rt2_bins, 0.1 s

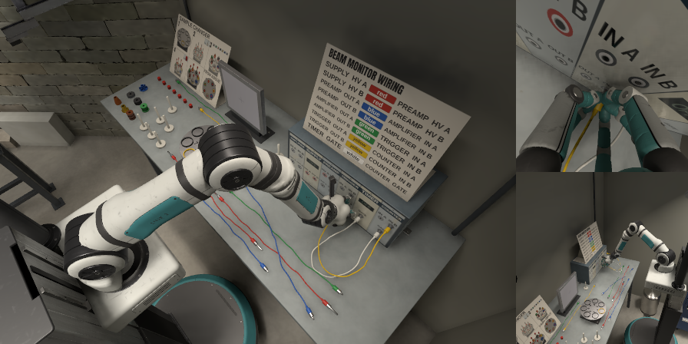R 698 -214 81, 66 0 -75, -23 -95 -21, 8, tips 0 -10 144, 9 -3 143, 6 9 142, -5 14 145, -12 -9 144. Base. Camera 186 -435 1064, 34 46 -82, 74 -67 -7

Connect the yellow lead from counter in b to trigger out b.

0 129 128 128 128 128 128 255 128 128 128 128 128 128 128 128 128 128 128 128 128 128 128 128 128 128
